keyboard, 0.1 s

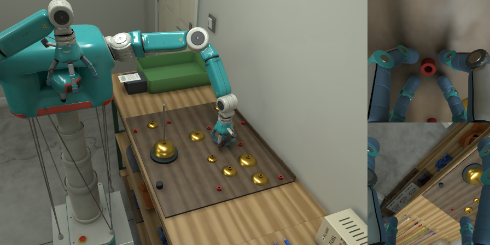R -340 543 952, 0 100 0, 94 0 34, 126, tips 0 -73 123, 72 0 123, 0 72 123, -72 0 123. L 208 973 1166, 0 100 0, -41 0 -91, 35, tips 0 24 123, 24 0 123, 0 -24 123, -25 0 123. Base. Camera 998, 2 60 80, 100 -3 0

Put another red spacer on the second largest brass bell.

L> s1
